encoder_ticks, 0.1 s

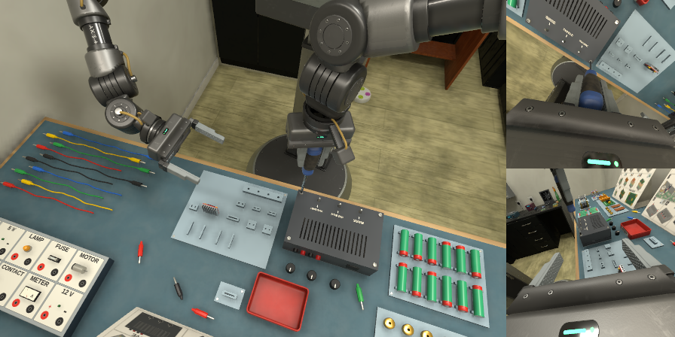R joints 81 39 -123 91 12 40 -113, 513 -85 165, -11 96 -26, 99 11 0, 110. L joints 115 16 -118 121 -60 10 44, 436 130 217, 1 0 -100, 53 -85 0, 29. Torso joints 781. Base. Camera 777 200 719, -45 -28 -85, -50 86 -2
2972,2489,644,3085,2187,2500,758,110,3357,2231,702,3429,1360,2161,2548,29,781,0,0,2048

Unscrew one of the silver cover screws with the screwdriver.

2972,2489,644,3085,2187,2500,759,110,3348,2237,712,3424,1352,2165,2845,0,780,0,0,2048
